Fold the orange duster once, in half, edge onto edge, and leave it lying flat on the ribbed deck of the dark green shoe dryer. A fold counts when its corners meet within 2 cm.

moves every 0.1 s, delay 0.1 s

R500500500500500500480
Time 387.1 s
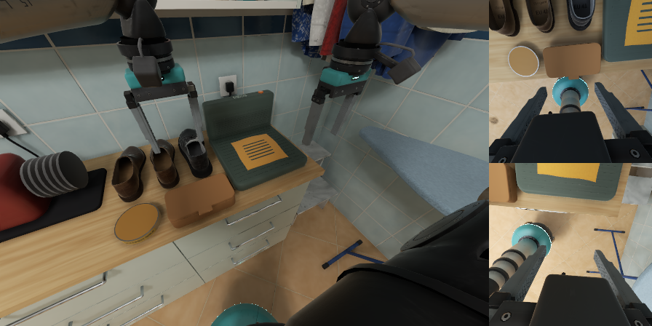C544 R545556331499600500590500544080e596500286 L464554321500600500590500544080e420504271

R493508511503500502500
R483521527508499504500
R476529538511498506500
R473530541512498507500
R473530542513498507500
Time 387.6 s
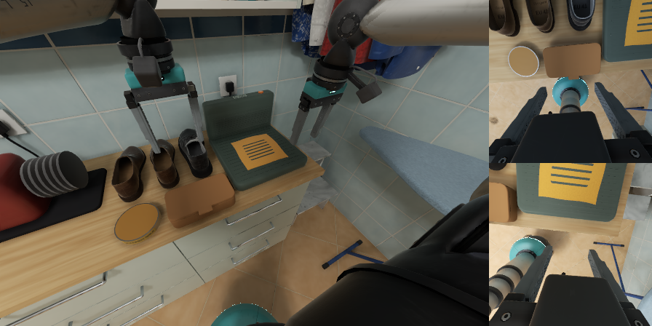C544 R536566345492599514589501545060e592500293 L464554321500600500590500544080e420504271

R473530542514498507500
R473530542513499507500
R474529541513499507500
R480522531510499506500
R490510514
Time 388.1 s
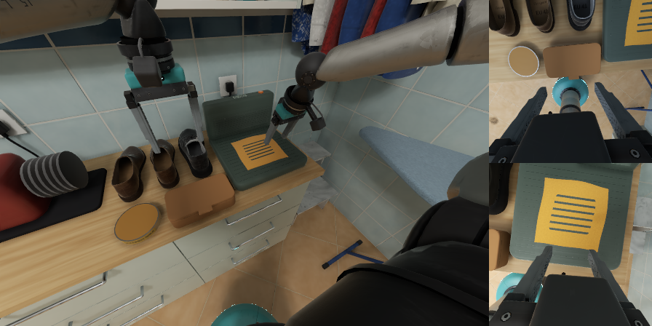C544 R524582366482592534588500547060e581501304 L464555321500600500590500544080e420504271

hold
hold
hold
R500503501 L500503500
R500510500e500508500 L500510500e500509500
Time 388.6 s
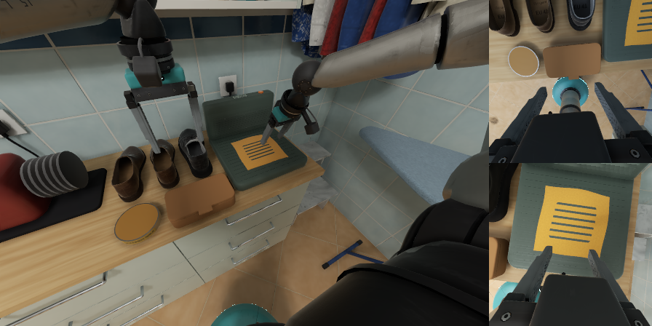C544 R523582367481592535588500548060e581501304 L464555321500600500590500544080e420505271

R500518500e500517500 L500518500e500518500
R500523500e500522499 L500522500e500522500
R500521500e501522499 L500521500e500522500
R500516500e501519498 L500516500e500518500
R500508500 L500508500
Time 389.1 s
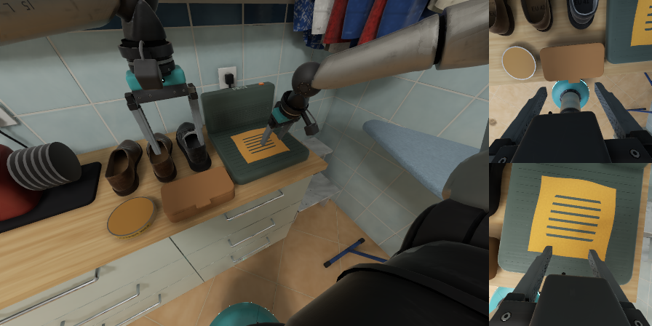C544 R523582367481592535588500548060e581500304 L464554321500600500590500544080e420504271

L500502500
hold
hold
hold
R493502515504499502500
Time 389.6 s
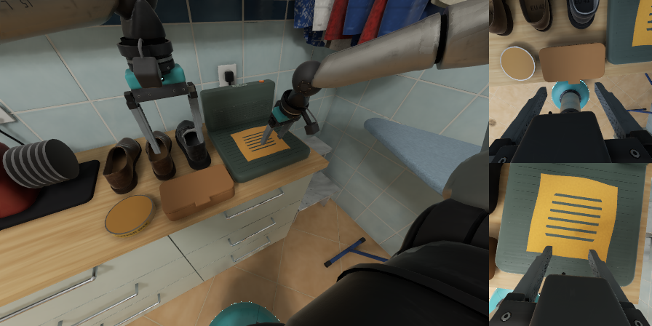C544 R523582367481592535588500548060e581501304 L463555321500600500590500544080e420504271

R486504529507499504500
R483505536509500505500
R483505534508500505500
R488511524505500503500
R493519514
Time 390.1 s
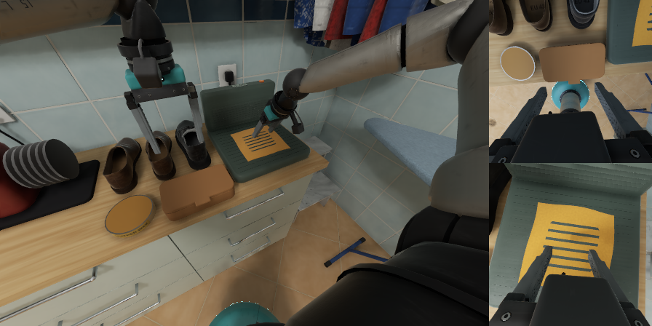C544 R516586382475585546588500548060e572503311 L463555321500600500590500544080e420504271

R497519507
R499514502
R500510500
R501508500
hold
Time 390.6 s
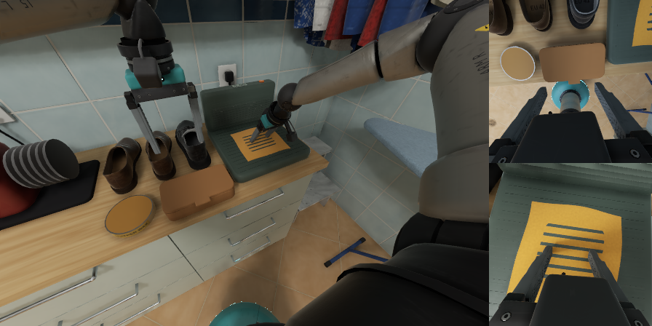C544 R515593384475585546588500548060e569506314 L463555321500600500590500544080e420504271

R500501500
hold
hold
R500503500
R500506500
R500506500
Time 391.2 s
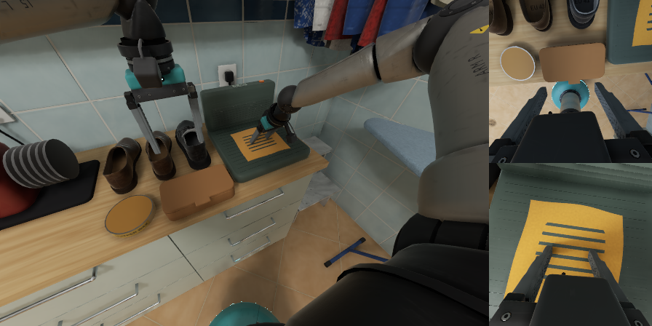C544 R515594384474584547588500548060e569506315 L463555321500600500590500544080e420505271

R501506499
hold
hold
R500500500
R500495500
R498495503
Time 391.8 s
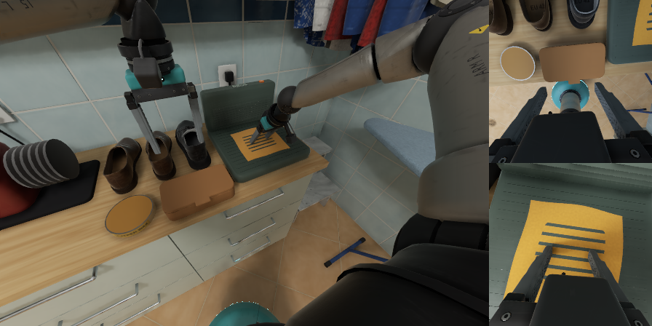C544 R515593384475585547588500548060e569506314 L463555321500600500590500544080e420505271

R497500504
R497508503
R499511501
R501508500
hold
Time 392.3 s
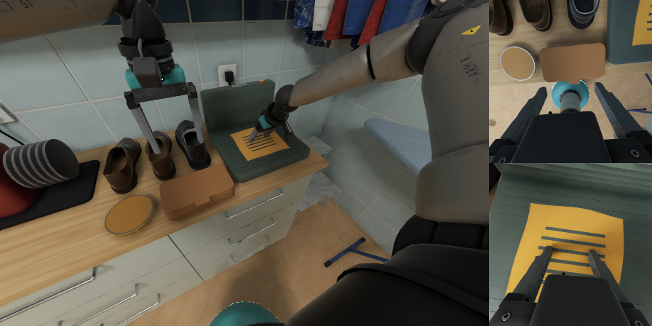C544 R514594386474584547588500548060e567507316 L463555321500600500590500544080e420505271

hold
R502508499499500500497
R502508499499500500497
R502508498499500500497
hold
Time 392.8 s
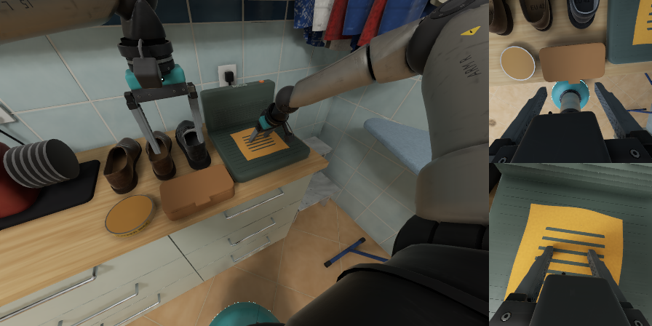C544 R514594386474584548588500548055e567507315 L463555321500600500590500544080e420505271

R502508498498500499497
hold
R502508498498500500497
hold
R502508498498500499497
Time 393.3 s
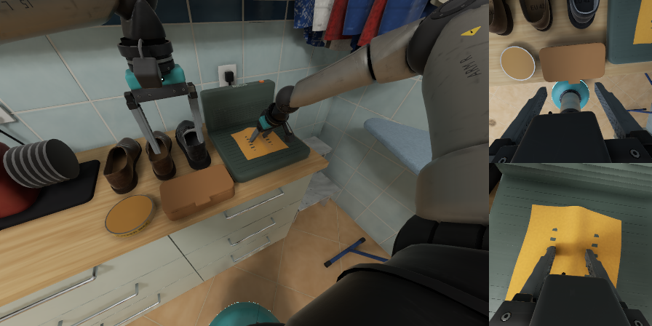C544 R514594386474584548587500549049e567507315 L463555321500600500590500544080e420505271

hold
R501508498499500500497
hold
R502508498498501499497
R502508498498501499500
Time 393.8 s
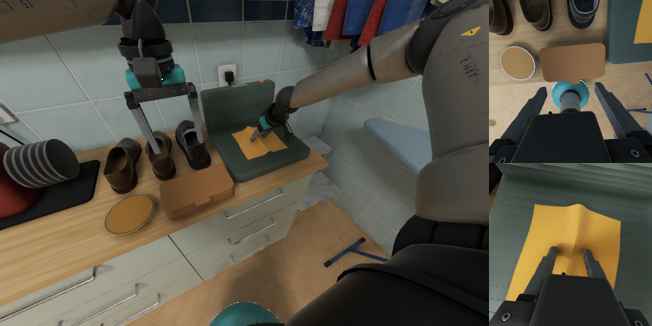C544 R513594386474584548587500548041e567507315 L463555321500600500590500544080e420505271

R502508498498500500497
hold
R502508499498500499497
hold
R502508498499500500497
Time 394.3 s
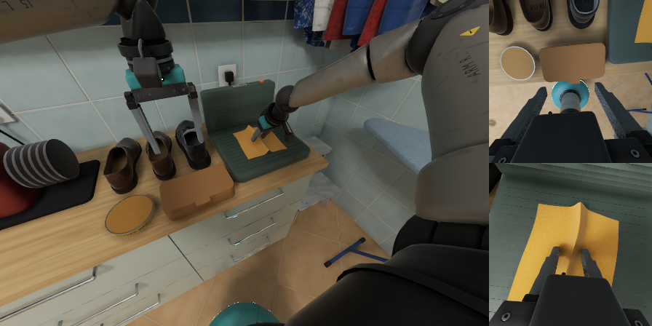C544 R514594386474584547587500549036e567507316 L463555321500600500590500544080e420505271

R502508498499501500500
R502508498498501499497
R502508498498500499500
R502508498499500500497
hold
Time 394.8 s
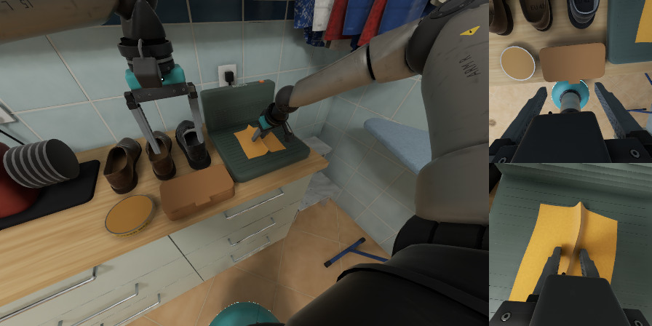C544 R513594386474584548587500549028e567507315 L463555321500600500590500544080e420505271

R502508498498500499497
hold
R502508498498500499497
hold
R502508498499501499497
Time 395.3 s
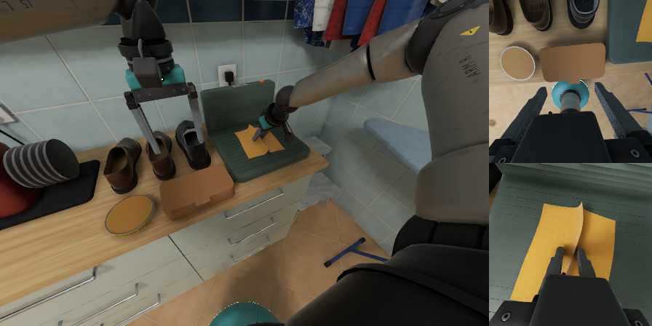C544 R513594386474584548587500549022e567507315 L463555321500600500590500544080e420505271

hold
R502508498498500500497
hold
R503508498498500499497
hold
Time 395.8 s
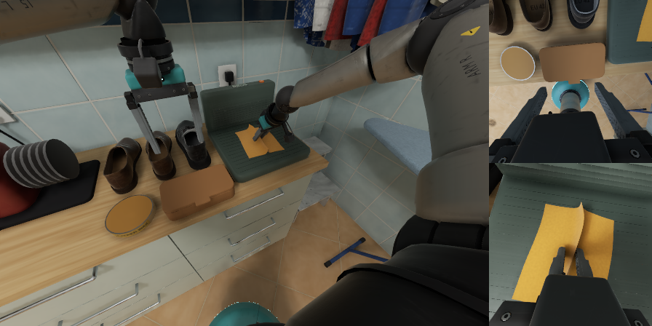C544 R513594386474584548587500549014e567507315 L463555321500600500590500544080e420505271

R503508498499500499497
hold
R503508498498501499497
R503508498498501499500
R502508498498500499497
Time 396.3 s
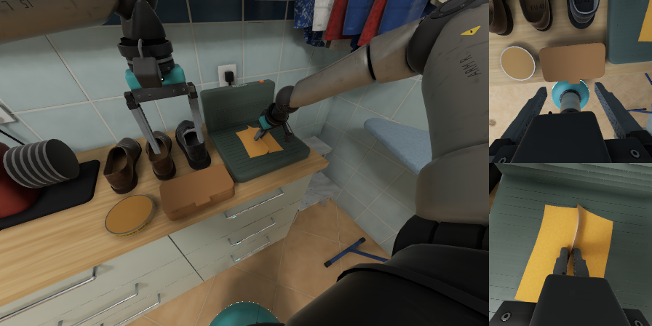C544 R513594386474584548588500548009e567507315 L463555321500600500590500544080e420505271

hold
R502508498499500499497
hold
hold
R502508498498500500506
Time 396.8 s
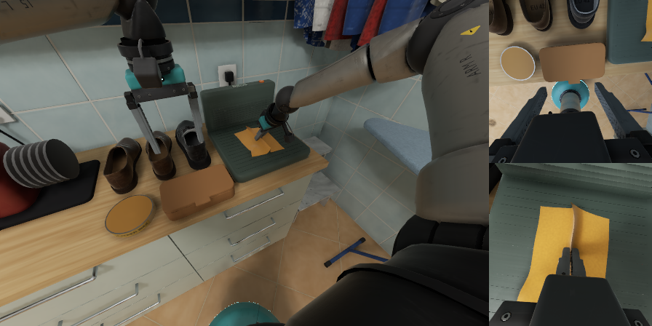C544 R513594386474584548587499549002e567507315 L463555321500600500590500544080e420505271

hold
hold
hold
hold
R519502506501501494490
R534495513503501490500
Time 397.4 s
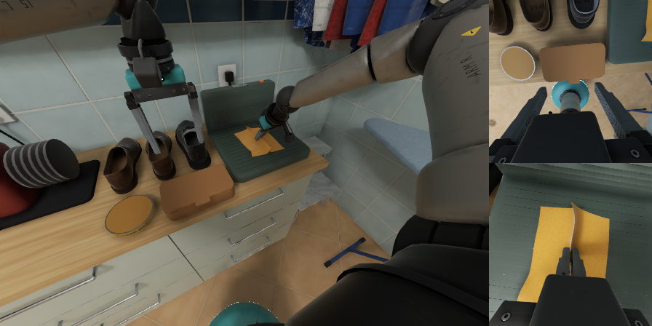C544 R516594386476584548587497548002e568507315 L463555321500600500590500544080e420505271

R536483516505500490500
R527472513505500492500
R510467505504500493500
R493468497503500494500
R477477488502500495500
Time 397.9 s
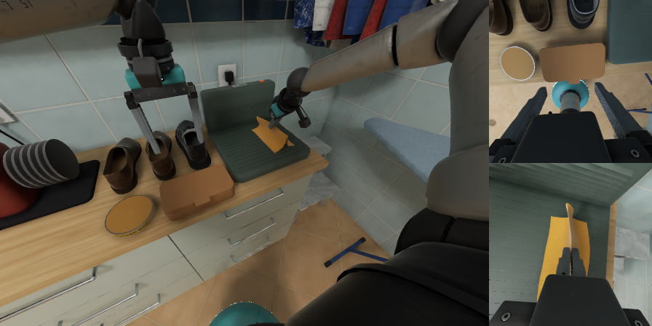C544 R525580390488583554586482548002e570500311 L463555321500600500590500544080e420504271

R466488482502501495500
R461500477503500495500e474490506
R461510475503500494500e474500510
R464519474504500492500e472510514
R466523474505499491500e467515516
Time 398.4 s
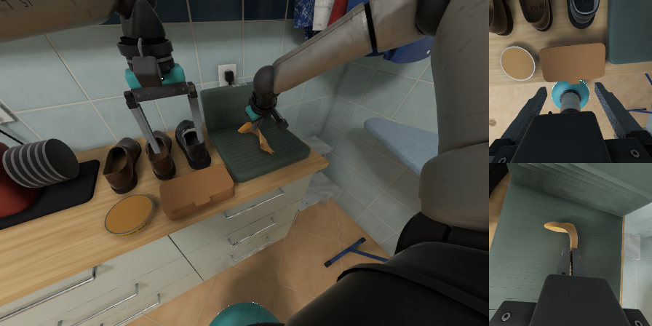C544 R506581379497581559583469546002e557497315 L463554321500600500590500544080e420504271

R470524475506499490500e465517515
R476520479506500491500e467518513
R485514485504500494500e478514508
R492507491502499497500e491512505
R497503495e498506502
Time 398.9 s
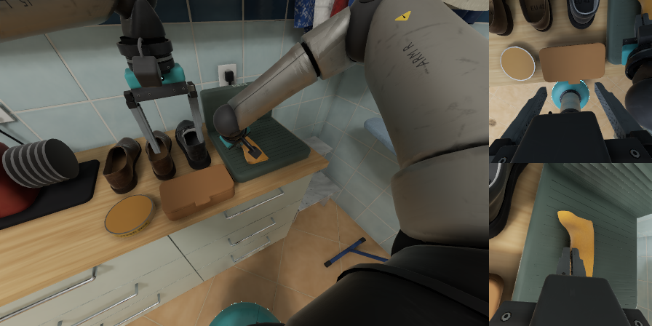C544 R495590369507575565578455543002e544504321 L463554321500600500590500544080e420504271

R500501499500500499500e499503501
R500500500
hold
R500500500500500500514
hold
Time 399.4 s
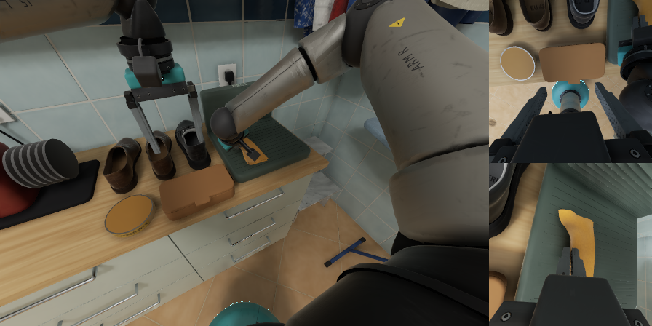C544 R494590369508575565578454543005e543505321 L463555321500600500590500544080e420504271

hold
hold
R500499499500500500508
R498493494498500502500
R498484488497500506524
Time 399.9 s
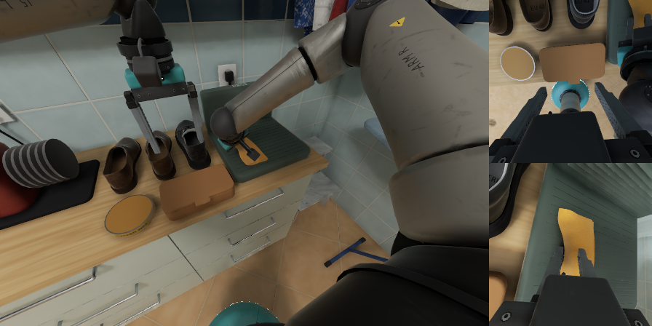C544 R494589368507576565578456543024e544504320 L463555321500600500590500544080e420504271

R503474484495500510500
R509468484492501512540
R515471487490502509538
R519477490488502506500
R520480492487502504500
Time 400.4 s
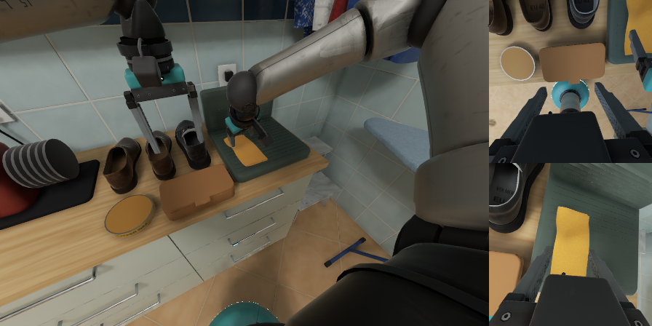C544 R500575360495585553585476547069e563498313 L463555321500600500590500544080e420504271

R521480493487502503500e529503488
R521480493488502503500
R519482493489502503500
R512489495493501502500
R504496499
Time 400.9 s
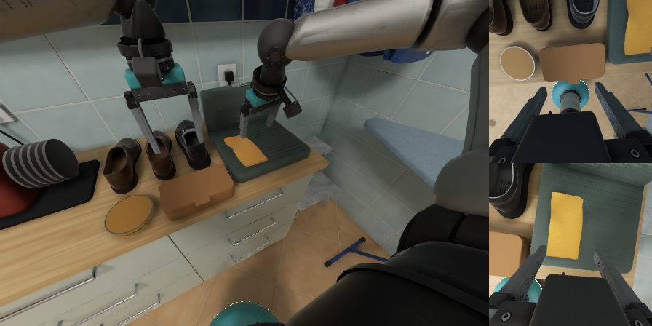C544 R510565357490593535587491548080e576500308 L463555321500600500590500544080e420504271

R500500500499500500500
hold
hold
hold
hold
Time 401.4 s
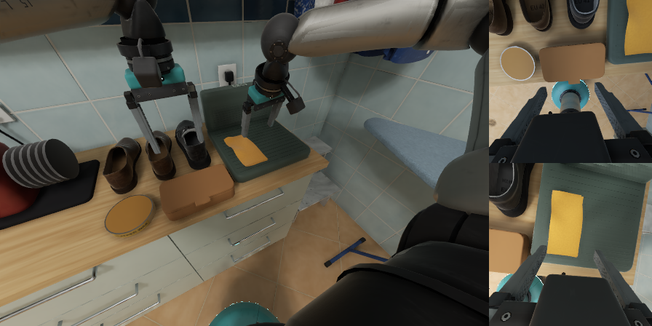C544 R510565356490594534587492548080e576500307 L463555321500600500590500544080e420504271

hold
hold
hold
hold
hold
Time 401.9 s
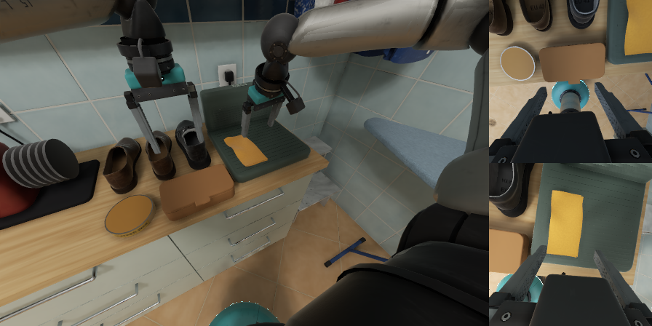C544 R510565356490594534587492548080e576500308 L463555321500600500590500544080e420504271

done
